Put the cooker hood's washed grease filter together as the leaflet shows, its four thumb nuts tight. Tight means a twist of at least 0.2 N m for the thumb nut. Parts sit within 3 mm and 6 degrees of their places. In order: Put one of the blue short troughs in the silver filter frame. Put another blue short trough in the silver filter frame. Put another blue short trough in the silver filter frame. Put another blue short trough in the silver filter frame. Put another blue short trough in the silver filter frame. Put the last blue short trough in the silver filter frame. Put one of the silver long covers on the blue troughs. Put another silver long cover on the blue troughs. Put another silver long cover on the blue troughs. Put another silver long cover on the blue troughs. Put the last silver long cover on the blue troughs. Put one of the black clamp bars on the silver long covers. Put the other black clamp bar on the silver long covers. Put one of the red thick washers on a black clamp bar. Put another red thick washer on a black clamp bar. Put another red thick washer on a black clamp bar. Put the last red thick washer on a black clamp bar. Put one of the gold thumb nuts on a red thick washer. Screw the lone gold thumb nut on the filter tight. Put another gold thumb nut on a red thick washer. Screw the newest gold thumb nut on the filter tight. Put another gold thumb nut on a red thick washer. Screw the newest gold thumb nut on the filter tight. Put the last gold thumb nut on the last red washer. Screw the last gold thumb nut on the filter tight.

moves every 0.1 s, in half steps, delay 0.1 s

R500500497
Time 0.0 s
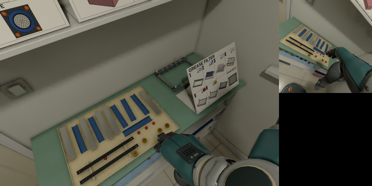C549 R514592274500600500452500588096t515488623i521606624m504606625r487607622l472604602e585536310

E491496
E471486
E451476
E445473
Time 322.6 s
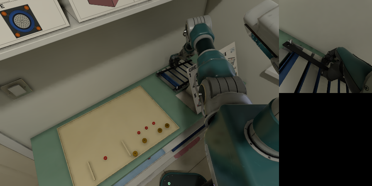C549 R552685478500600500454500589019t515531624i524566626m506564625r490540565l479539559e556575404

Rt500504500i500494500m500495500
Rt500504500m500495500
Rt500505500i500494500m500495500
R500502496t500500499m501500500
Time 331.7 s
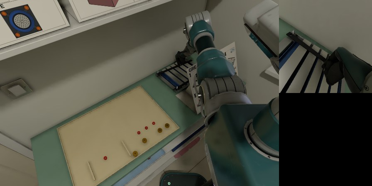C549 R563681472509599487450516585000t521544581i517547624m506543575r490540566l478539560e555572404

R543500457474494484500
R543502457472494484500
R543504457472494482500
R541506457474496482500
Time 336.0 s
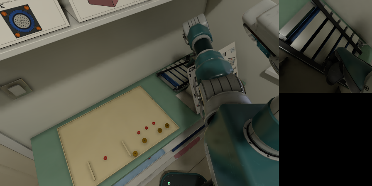C549 R584686450531584456452554569000t521544581i517551625m506543575r490540566l478539560e554575404

R510502486i501493498
R510502486
Ri501492497
Ri501491497
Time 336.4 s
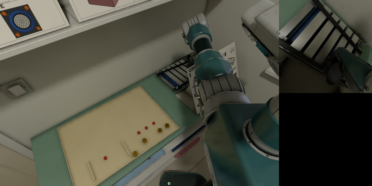C549 R585686450531584456451554569000t521544581i517552626m506543575r490540566l478539560e554575404

hold
Ri502488496
hold
Ri502488496
Ri502487495
hold
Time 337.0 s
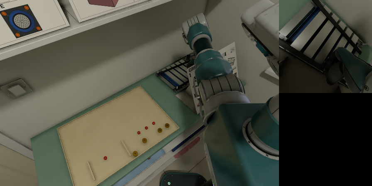C549 R585686450531584456452554569000t521544581i517551625m506543575r490540566l478539560e554575404

R510502486i502488495
hold
R510500488i502488495
R510500486
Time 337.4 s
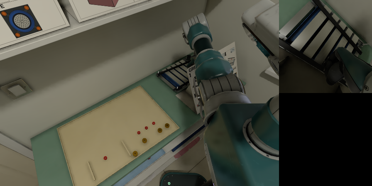C549 R585686449531584456452554569000t521544581i517548625m506543575r490540566l478539560e554575404

R512500486
Ri502487495
R510502488
Ri502489495
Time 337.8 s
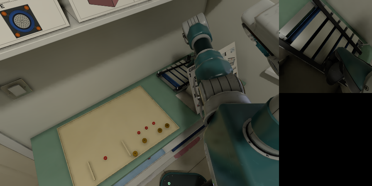C549 R585686449531584456452554569000t521544581i517547624m506543575r490540566l478539560e554575404

Ri502491496
hold
hold
Ri500491496
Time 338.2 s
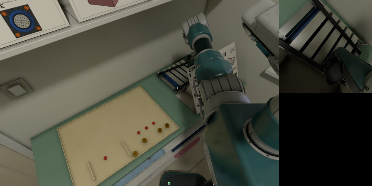C549 R586686449531584456452554569000t521544581i519546624m506543575r490540566l478539560e554575404

hold
Ri500492496
R502498494i501493497
R494494502
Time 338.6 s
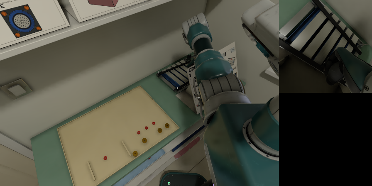C549 R585686449531584456452554569000t521544581i517546624m506543575r490540566l478539560e554575404

R482480516506500504500
R469464529518502512500i501496498
R461462535524504516500i499503501
R459472537526504516500i499506503
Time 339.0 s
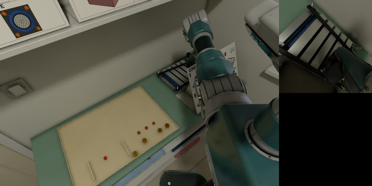C549 R581681453526589462450546573000t521544581i519540621m506543575r490540566l478539560e554572404

R457488541526506516500i499507503
R453500545524506516500
R453508545524508516500
R453508547524508514500
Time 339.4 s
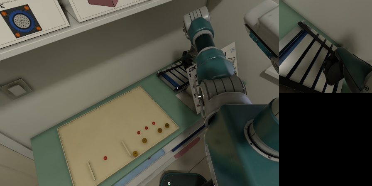C549 R571680464514597478449526582000t521544581i517548625m506543575r490540566l478539560e554568403

R453506545524508514500
R455508543524508516500
R465508533520506512500
R474506522514504508500
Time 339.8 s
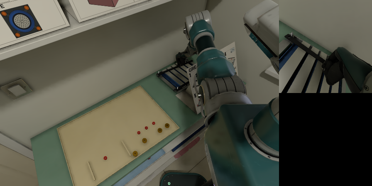C549 R561682475503600494452507588000t521544581i517548625m506543575r490540566l478539560e555571404

R484502510
R496500500504500502500
R500498496
hold
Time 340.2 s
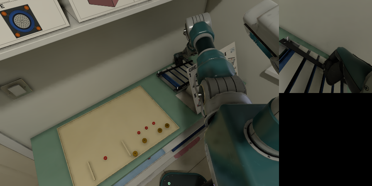C549 R558682477501600499453501588000t521544581i517548625m506543575r490540566l478539560e556573404

hold
Rt500500503i499505501
Rt499496522i498515504
Rt496476540i497536504
Rt495452538i498545500
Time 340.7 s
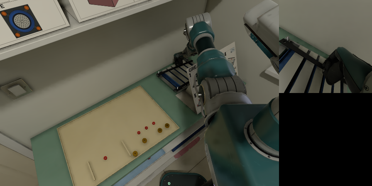C549 R558682477501600499453501588000t520543594i516558627m506543575r490540566l478539560e556573404

Rt496449521i499540496l501500500
Rt498465503i501524495
Rt500486498i501511497
Rt500495499
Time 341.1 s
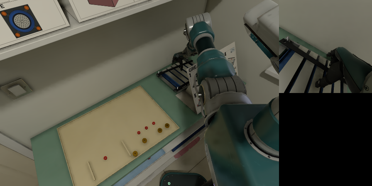C549 R558682477501600499453501588067t515491624i515602625m506543575r490540566l479539560e556573404

hold
hold
R500502496t500508501i500496501
R500504498t500511501i500490501
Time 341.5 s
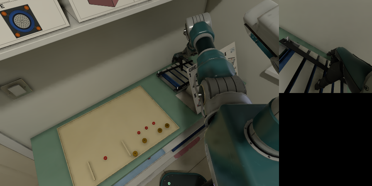C549 R558682477501600499453501588071t515488623i515605624m506543575r490540566l479539560e556573404

R498506496t500512501i500489501
R498504496t500510498i500487496
R498504496t500511492i500487489
R500504496t500513484i500486483
